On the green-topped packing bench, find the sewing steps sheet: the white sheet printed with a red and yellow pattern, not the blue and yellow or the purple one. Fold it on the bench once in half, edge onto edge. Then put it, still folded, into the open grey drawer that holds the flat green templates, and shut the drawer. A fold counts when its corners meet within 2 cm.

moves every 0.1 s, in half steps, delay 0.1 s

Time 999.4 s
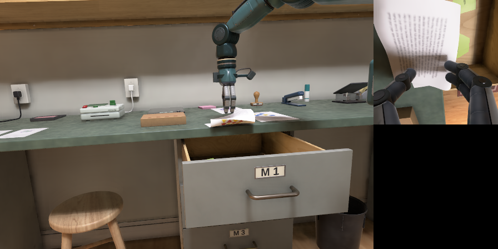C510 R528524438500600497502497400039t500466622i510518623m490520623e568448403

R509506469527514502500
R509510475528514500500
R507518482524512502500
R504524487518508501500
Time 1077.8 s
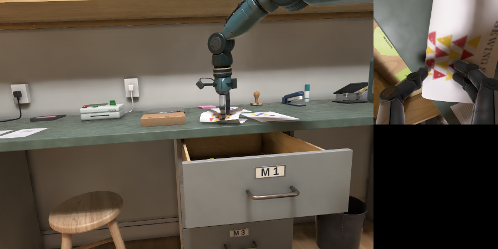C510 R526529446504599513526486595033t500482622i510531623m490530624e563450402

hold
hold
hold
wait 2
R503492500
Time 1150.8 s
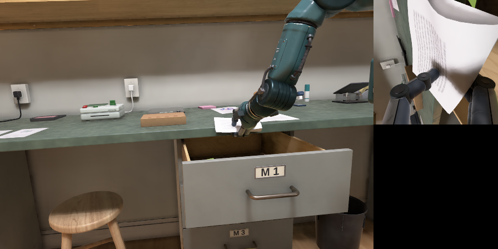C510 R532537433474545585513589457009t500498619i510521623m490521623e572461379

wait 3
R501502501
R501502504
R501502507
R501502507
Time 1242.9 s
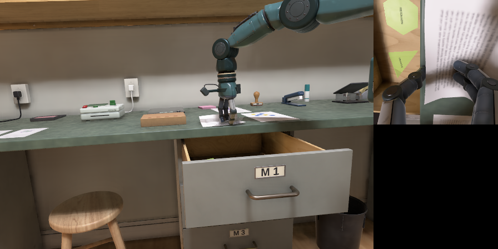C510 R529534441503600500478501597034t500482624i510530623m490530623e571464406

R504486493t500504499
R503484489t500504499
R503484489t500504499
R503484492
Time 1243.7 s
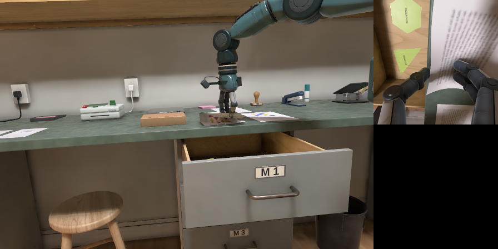C510 R529528439503600500478501597029t500487622i510530623m490530623e572459404

hold
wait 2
Rt500481500i500486500m500486500
Rt500473502
Rt500472501i500486500m500486500
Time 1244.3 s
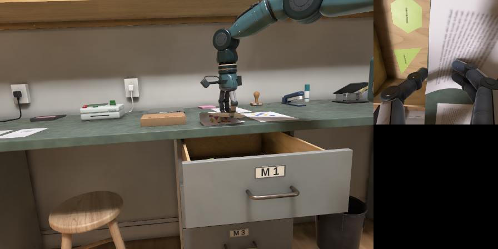C510 R529528439503600500478501597032t500478623i510525623m490525624e572458404

Rt500478500
Rt500483499m500495500
Rt500488499
hold
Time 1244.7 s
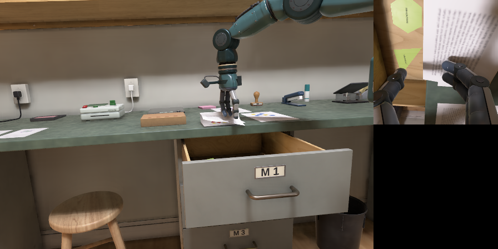C510 R529528439503600500478501597050t500451623i510515623m490514624e572458404

hold
hold
hold
hold
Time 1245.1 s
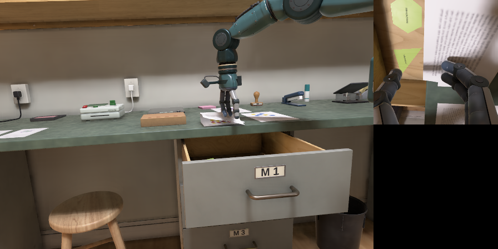C510 R529528439503600500478501597054t500446623i510514623m490513623e572458404

hold
hold
Rt500500502
Rt500498502
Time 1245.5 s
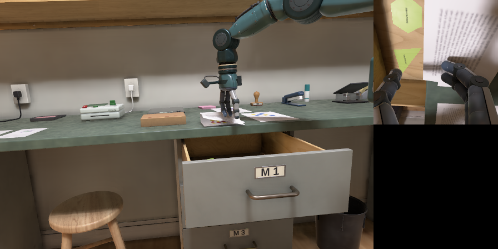C510 R529528439503600500478501597054t500446623i510514623m490513623e572458404

Rt500497501
Rt500493499
Rt500491498
Rt500491497
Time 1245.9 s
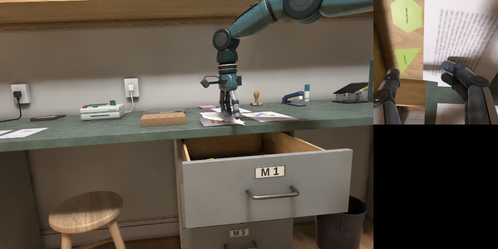C510 R529528439503600500478501597059t500441624i510514623m490513623e572458404

hold
hold
hold
R503502503500504500500t500499499
R504502510500506500500
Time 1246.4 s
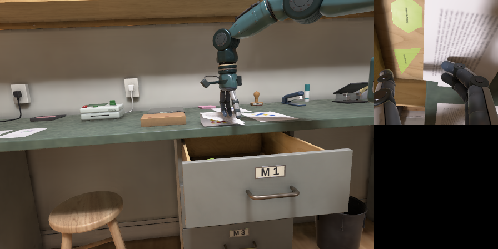C510 R529528439503600500478501597066t500433621i510514623m490513623e572458404

R504502516500508500500
R506504517500510500500
R504504518500512500500
R506504520500512500500
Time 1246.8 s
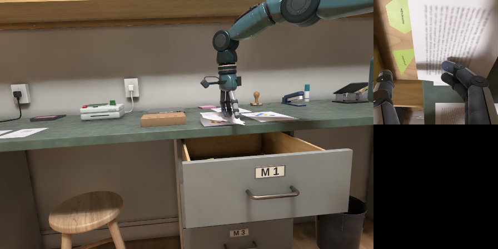C510 R530529443503600499484501599067t500433620i510514623m490513623e571460406

R504510516500510500500
R506516509500506500500
R503518503
R503520500
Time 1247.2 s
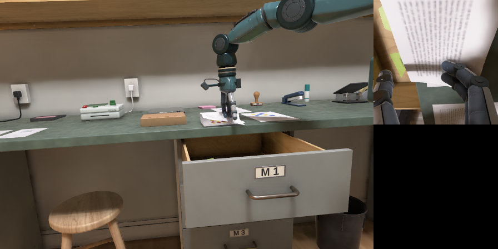C510 R530531446503600499491502600067t500433620i510514623m490513623e570463408

R501518499
R503514497
R503510497
R503508497
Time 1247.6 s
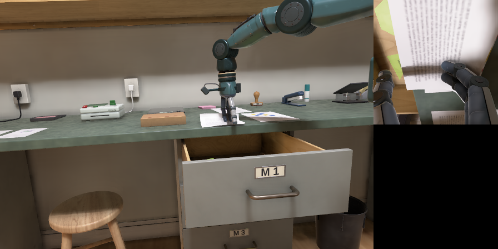C510 R530535447503600499491501600067t500433620i510514623m490513623e570466408

hold
Rm500501500
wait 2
R504506493
R503506489
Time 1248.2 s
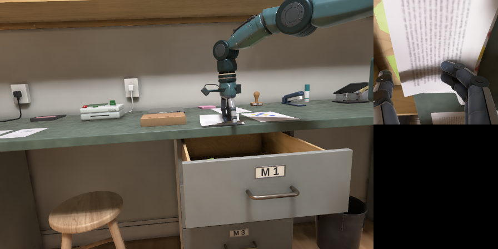C510 R530535447503600499491501600066t500433620i510513622m490513623e570466408

R503504486
R506504483
R504506482e506496494
R506506483
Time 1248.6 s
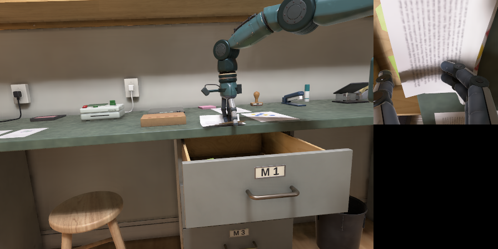C510 R530535445503600499491501600066t500433620i510513622m490513623e570464407

R504504484
R503504489
hold
hold
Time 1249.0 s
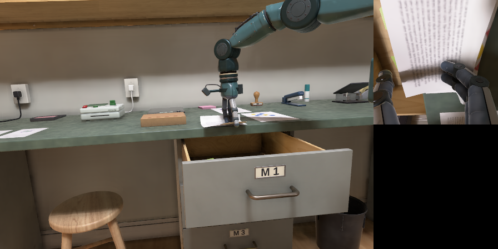C510 R531535442503600499491501600066t500433620i510513622m490513623e572463406

R503504497492502500500
R503504500484502499500
R503504500482500499500
R501504501482500499500
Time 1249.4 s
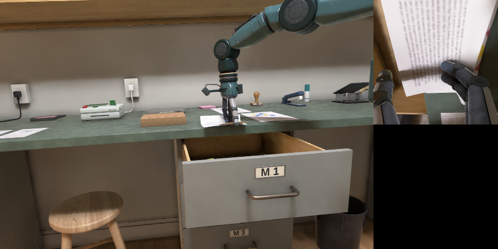C510 R531535443503600492492508599066t500433620i510513622m490513623e569467408

R503502500482500499500
R503502497487500499500e473546493
R503504494e479534490
R504504493e489516494
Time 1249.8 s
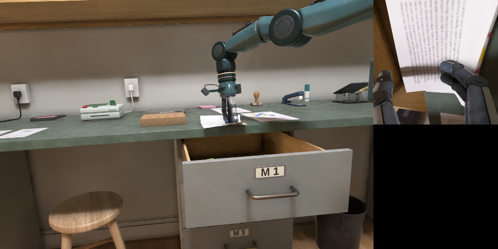C510 R530534443504598482492518598065t500433620i510512622m490512623e565474409

R506504494
hold
hold
hold
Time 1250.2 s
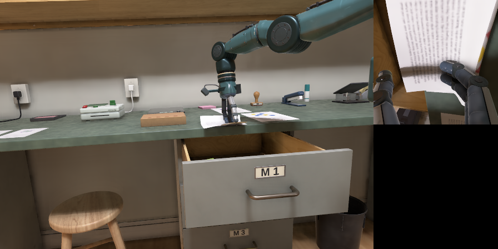C510 R531534443504598482492519598065t500433620i510512622m490512623e564477408

Rt500505502
Rt500511502
Rt500511502
Rt500512501
Rt500507500
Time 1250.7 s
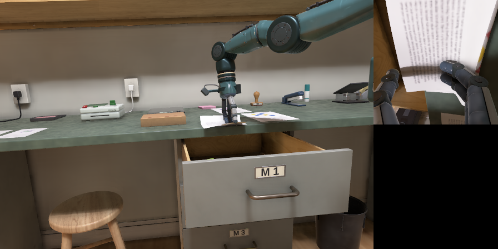C510 R531534443504598482492519598055t500443623i510512622m490512623e564477408

hold
hold
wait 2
R501504499503500500500e494444500
R503506494510500501500
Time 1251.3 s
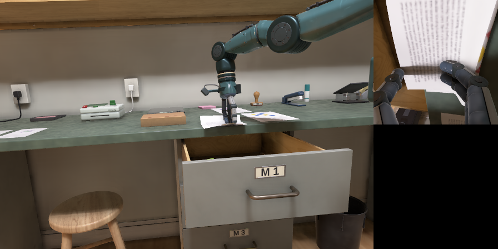C510 R531534443504598482492519598049t500449623i510512622m490512623e564477408

R507504490516500501500
R506506489520498500500
R503506492521498502500
R504506493523500503500
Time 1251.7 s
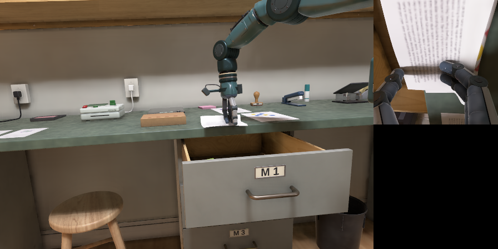C510 R531535442503600492492508599049t500449623i510512622m490512622e563457406

R503508494523500503500
R503508494521500502500
R503508494517500500500
R501508496511500500500
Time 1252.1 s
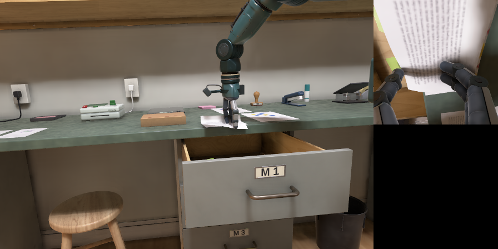C510 R531535442501600509492491599049t500449623i510512622m490512622e562447401

R503506497506500500500
hold
hold
Rt500507500
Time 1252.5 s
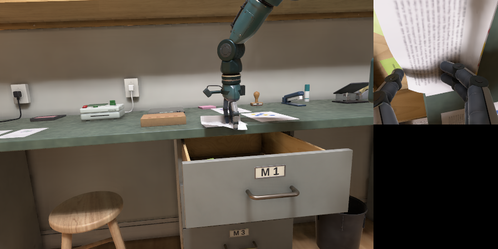C510 R531535441501599515492485599049t500449623i510512622m490513623e562445399

hold
hold
hold
hold
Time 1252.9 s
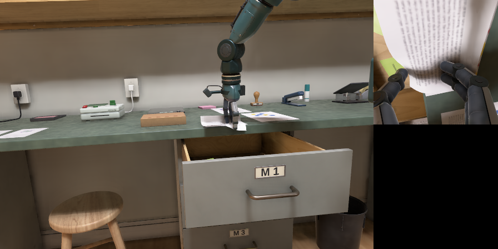C510 R531535441501599515492485599043t500455623i510513622m490513623e562445399

hold
hold
hold
hold
Rt500507500
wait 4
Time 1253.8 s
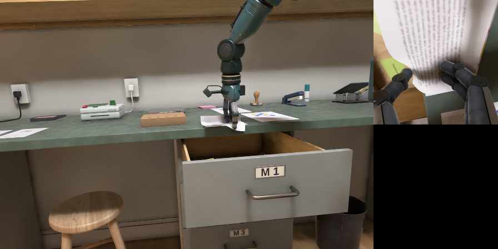C510 R531535441501599515492485599036t500462623i510513622m490513623e562445399

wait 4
R503506500496500499500
R503504500490500499500
R501504501487500499500
R501504501484500499500
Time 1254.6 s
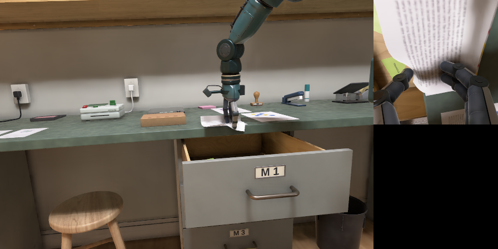C510 R531535441502599512491488599036t500462623i510513622m490513623e562446400

R501504501482500499500
R501504501482500499500
R503504500484500499500
R501504499489500500500
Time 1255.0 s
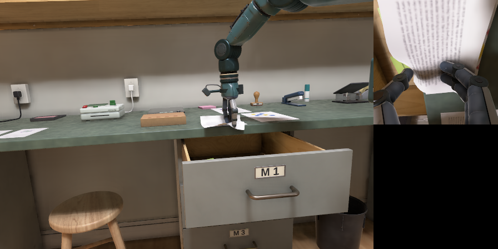C510 R531535442503600498491502600036t500462623i510512622m490512622e563454404

R503504497493500501500
R503504497
hold
R503504497499500499500
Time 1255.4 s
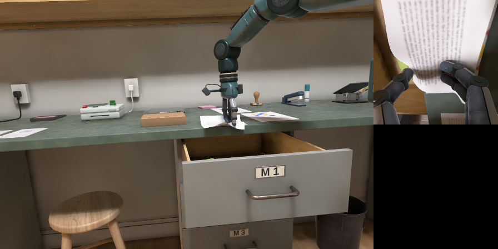C510 R531535442502600494491506599036t500462623i510512622m490512623e563455405

hold
hold
Rt500491500
Rt500494502
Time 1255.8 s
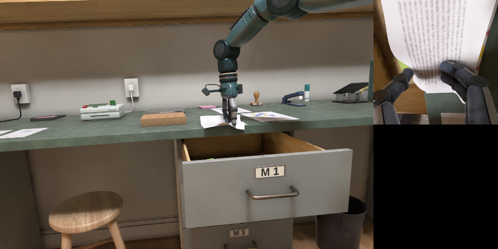C510 R531535442503600494491506599036t500462623i510512622m490513623e563455405

Rt500494502
Rt500495502
Rt500493501
Rt500492500
